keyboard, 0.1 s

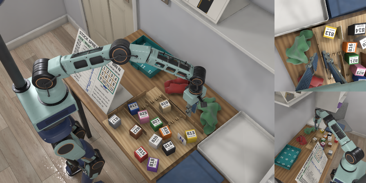R 223 1333 862, 0 100 0, -79 0 -62, 22. Base. Camera 2251, -3 80 60, 100 4 0

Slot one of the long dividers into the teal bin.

> f4
